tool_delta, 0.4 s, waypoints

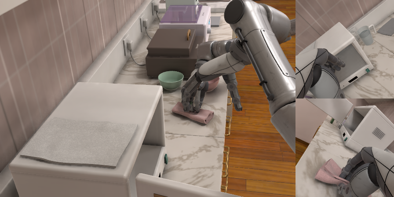R 132 717 1151, -13 95 -28, -49 -30 -81, 7, tips 17 41 131, 24 63 134, 6 66 134, -11 64 132. L 128 468 769, 0 100 0, 97 0 -22, 104, tips 9 10 133, 25 -112 135, 6 -113 135, -11 -113 131. Camera 740, -4 50 87, 100 7 0

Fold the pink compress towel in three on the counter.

R500501499501500500516t498489502i500508501m500507501r500507500 L500500500500500500500
